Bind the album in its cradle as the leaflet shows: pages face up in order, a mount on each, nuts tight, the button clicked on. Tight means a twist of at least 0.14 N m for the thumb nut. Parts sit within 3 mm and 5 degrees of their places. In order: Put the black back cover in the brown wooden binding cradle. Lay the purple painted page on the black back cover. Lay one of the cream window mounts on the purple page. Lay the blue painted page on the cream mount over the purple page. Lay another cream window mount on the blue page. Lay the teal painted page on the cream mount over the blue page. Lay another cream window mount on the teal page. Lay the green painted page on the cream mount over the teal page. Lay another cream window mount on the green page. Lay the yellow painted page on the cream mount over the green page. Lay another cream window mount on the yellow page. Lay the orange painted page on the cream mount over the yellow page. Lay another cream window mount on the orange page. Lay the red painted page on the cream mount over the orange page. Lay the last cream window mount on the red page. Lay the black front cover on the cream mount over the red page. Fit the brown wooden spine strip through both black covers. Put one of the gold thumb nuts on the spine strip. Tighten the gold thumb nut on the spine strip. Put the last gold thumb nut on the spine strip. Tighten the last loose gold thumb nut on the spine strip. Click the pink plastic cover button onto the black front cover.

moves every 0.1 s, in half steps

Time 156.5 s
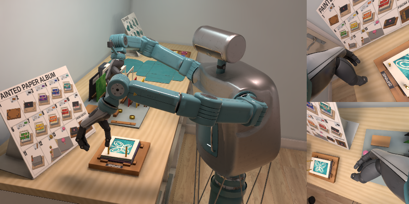C521 R473634646547549427440579515016t515531624i521562625m504563625e500609736 L464648534520598501598480501050t515486624i521421625m504421625e548609534

R477474591504498530500
R472478591505498528500
R471478590506498529500
R470480591505498531500
R470484591504498530500
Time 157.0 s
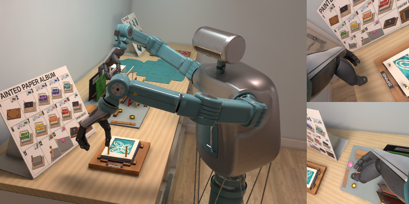C521 R464629670533563430421559516016t515531624i521562625m504563625e511611751 L464648534520598500598480501050t515486624i521421625m504421625e548609533

R471486592504498530500
R471486592504498530500
R472490591505500528500
R472498591505500528500
R474504592505500528500
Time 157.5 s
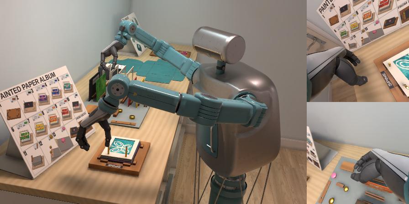C521 R456627695515572433408535517016t515531624i521562625m504563625e522618761 L464648534520598500598480501050t515486624i521421625m504421625e548609533

R479510593503500527500
R480514594504498525500m500499500
R480518594504498525500
R483522593503500524500t500501500i500501500m501500500
R483526593503500524500i501500500m500499500
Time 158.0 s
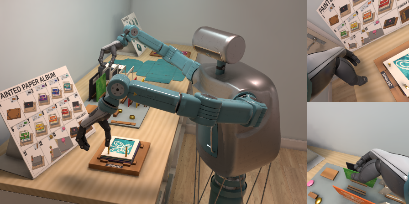C521 R451631718500576435402514517016t515531624i521562625m504562625e535625769 L464648534520598500598480501050t515486624i521421625m504421625e548609533

R485530590504500522500i500499500
R488534572503500517500e534524511 Le502500501
R491538550502500511500
R496538527500500507500
R499538512500500503500
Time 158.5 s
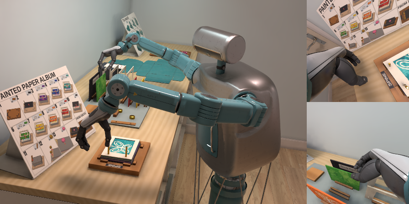C521 R447641735489576436401500517014t515532624i521561625m504562625e543631772 L464648534520598500598480502050t515486624i521421625m504421625e548609533

R500526503
R500518500
R500514500
R500512500
R501512498
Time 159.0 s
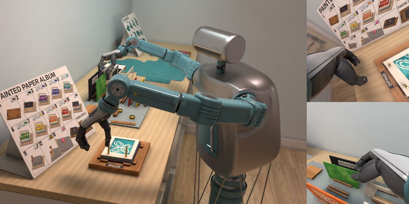C521 R447646735489576436401500516014t515532624i521561625m504561625e545632772 L464648534520598500598480502050t515486624i521421625m504421625e548609533

R502512497i500501500
R506512499i500499500
R507512500
R507512500i500499500
R506510499
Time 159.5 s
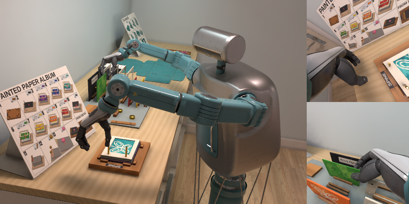C521 R449649735489576436401500517014t515532625i521561625m504561625e547632772 L464648534520598500598480501050t515486624i521421625m504421625e548609533

R504506498
R503502500
hold
hold
Rt500503500i500498500m500498500
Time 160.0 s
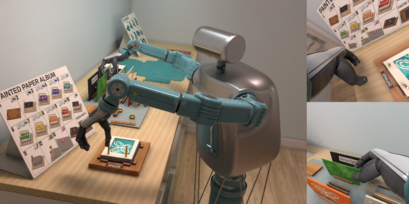C521 R449649735489576436401500517014t515532625i521561625m504561625e548633773 L464648534520598500598480502050t515486624i521421625m504421625e548609533

Rt500505500i500496500m500495500
Rt500505500
Rt500505500i500496500m500495500
Rt500505500i500496500m500495500
Rt500505500i500496500m500495500
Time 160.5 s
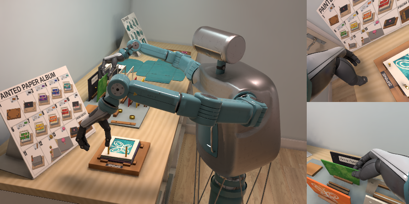C521 R449649735489576436401500517002t515539625i521555625m504555626e548633773 L464648534520598500598480502050t515486624i521421625m504421625e548609533

Rt500502500i500495500m501500500
Rt500508498i500497499m501497499
Rt502523490i499488494m501493496
Rt504535481i498480489m500487493
Rt505538478i498476487m500486492
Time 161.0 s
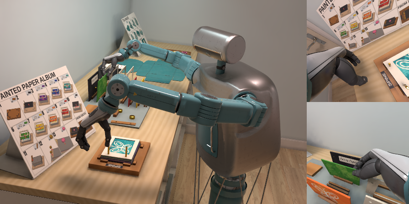C521 R449649735489576436401500516000t515542624i522553625m503554625e548633773 L464648534520598500598480502050t515486624i521421625m504421625e548609533

R500496500
R500480500
R500458497
R499434492
R500420483
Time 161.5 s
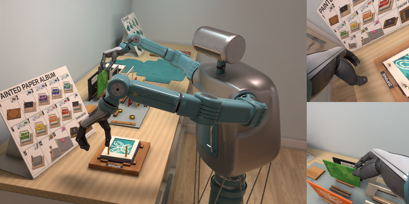C521 R449639734489576436401500517000t515542624i521553625m501553625e545631772 L464648534520598500598480502050t515486624i521421625m504421625e548609533

R504424466500500497500
R509434450501500496500
R511446432499500494500
R514456422499500494500
R515462417499500494500
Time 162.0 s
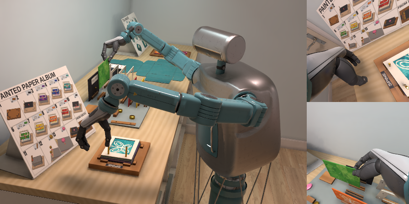C521 R452623717492576436402504517000t515542624i521553625m501553625e537626770 L464648534520598500598480502050t515486624i521421625m504421625e548609533

R516466418499500492500
R515472423496500488500
R515480427497500483500
R516488428497502480500e461470475
R520496431497502476500
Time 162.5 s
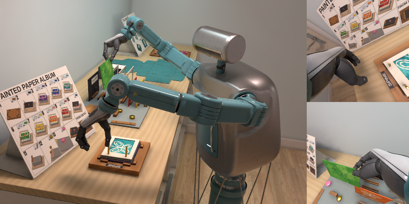C521 R457618697502575434403518518000t515542624i521553625m501553625e527619764 L464648534520598500598480502050t515486624i521421625m504421625e548609533

R522504435497502473500
R518512437496502470500e466472471
R517514438495500469500t504536479i498475486m504486492
R518512439496502468500
R520516441496502468500
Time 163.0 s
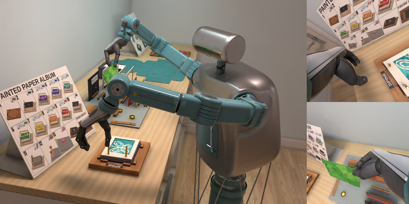C521 R463621680522570432413545519000t515542624i521553625m504553625e517612757 L464648534520598500598480502050t515486624i521421625m504421625e548609533

R519518442496502468500m501487493
R519518442494502467500
R520516441496502468500
R520516441495502469500
R520516441495502469500e473488466
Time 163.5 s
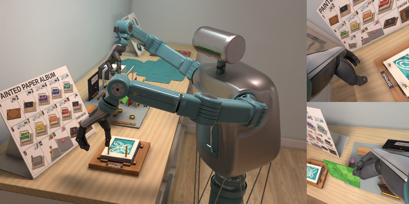C521 R469625664540557429431570518000t515542624i520553625m501553624e509609748 L464648534520598500598480502050t515486624i521421625m504421625e548609533

R520518438496502468500
R517518434496502470500
R513522430495504472500
R510522426495504472500
R510522424497502473500e468498445
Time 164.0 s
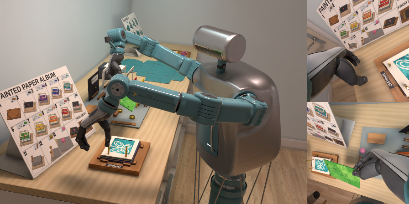C521 R474630645552542426453587516000t515542624i520553625m501553624e500608736 L464648534520598500598480502050t515486624i521421625m504421625e548609534

R508522420497502476500
R503522416496502478500m504486493
R501524412496502478500
R500526410496502478500
R499526408497502480500e476512419
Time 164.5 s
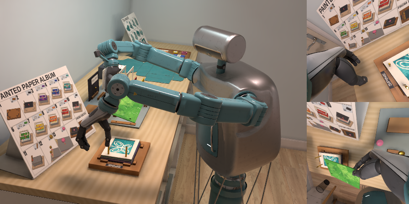C521 R475636622559528424473595515000t515542624i520553625m501552625e492610717 L464648534520598500598480502050t515486624i521421625m504421625e548609534

R498526410497502480500
R498526410497502480500
R496528409497502480500
R496528409497502483500
R496526419496502488500
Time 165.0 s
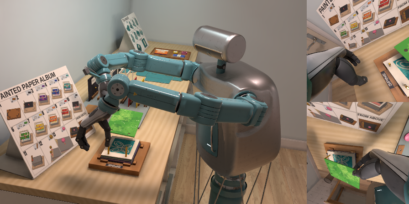C521 R474643597562516423490599513000t515542624i520553625m501552625e488616693 L464648534520598500598480502050t515486624i521421625m504421625e548609534

R497522432499502492500
R497518449499502494500
R497512463
R498506482500502497500t503536479
R499502494
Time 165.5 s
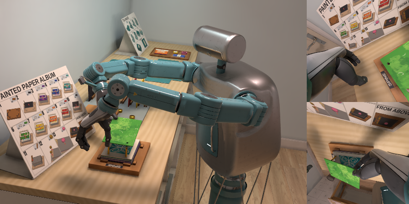C521 R474646587562513423494599512000t515542624i520553625m501552625e491620678 L464648534520598500598480502050t515486624i521421625m504421625e548609534

hold
R500500500
hold
R500502500499500502500e497494508
R500506503496500502500
R499512504493500503500
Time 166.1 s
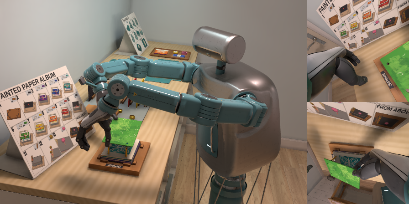C521 R474647587562513422494599511000t515542624i520553625m501552625e490620679 L464648534520598500598480502050t515486624i521421625m504421625e548609533

R499514504492500504500
R501516506492500504500
R500516503493500503500
R499512502496500502500t502536480m504486492
R499508502496500502500
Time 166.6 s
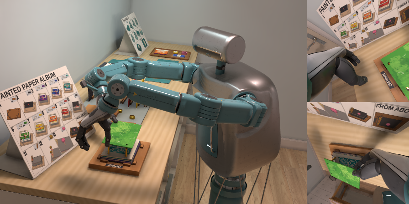C521 R474650588562510422491599505000t515542624i520553625m501552625e489623683 L464648534520598500598480502050t515486624i521421625m504421625e548609533

hold
R502502501500500500500t502536479m502487492
hold
Rm500489494
Rm496492496
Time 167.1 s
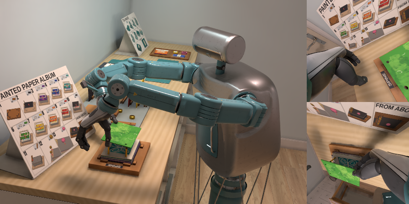C521 R474651588561510422490599504000t515541624i521553625m509553625e488624684 L464648534520598500598480502050t515486624i521421625m504421625e548609533

hold
R499502502500498500500m501487493
R499506502
R500508500
R500510500
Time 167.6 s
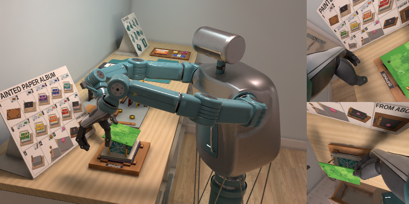C521 R473652588562510422490599504000t513542624i520552625m507554625e489624684 L464648534520598500598480502050t515486624i521421625m504421625e548609533

R502510501t505536480m498488494
R500508500
R500506500
R500506500t506536480m501486493
hold
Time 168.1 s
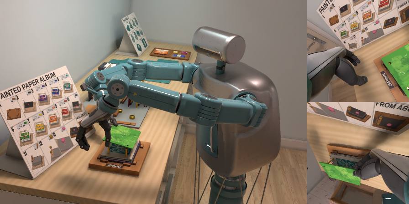C521 R474654588562510422490599504000t513542624i520552625m505554625e488625684 L464648534520598500598480502050t515486624i521421625m504421625e548609533

hold
Rm497488494
hold
hold
R500498500t507536480m499486493
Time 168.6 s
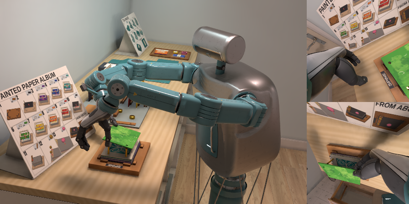C521 R473654589562510422490599504000t513542624i520552625m505555626e488625684 L464648534520598500598480502050t515486624i521421625m504421625e548609533

R500496500
R500492500
R502490501
R502488501
R500488500t508536479m500485492
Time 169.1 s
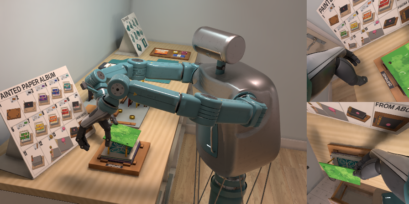C521 R474652589562510422490599504000t513542624i520552625m505554626e488624684 L464648534520598500598480502050t515486624i521421625m504421625e548609533

R500492500
R501494498
hold
hold
hold
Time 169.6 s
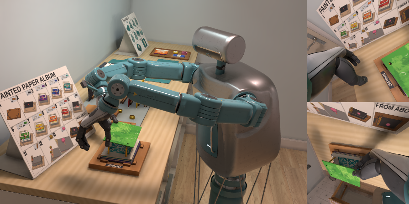C521 R474651588562510422490599504000t514541624i520552625m502553625e489624684 L464648534520598500598480502050t515486624i521421625m504421625e548609533

R500500500501500498500
R500500500502500497500
R498500499503502495500
R500498497503502495500
R500498497505502493500
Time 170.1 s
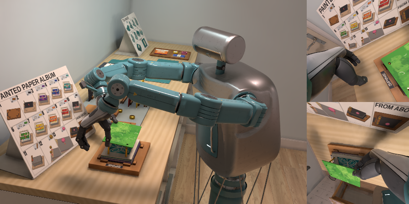C521 R474651588562510422493600507000t514541624i520552625m502553625e489624683 L464648534520598500598480502050t515486624i521421625m504421625e548609533

R498498499506502495500
hold
R501500498502500497500
hold
hold
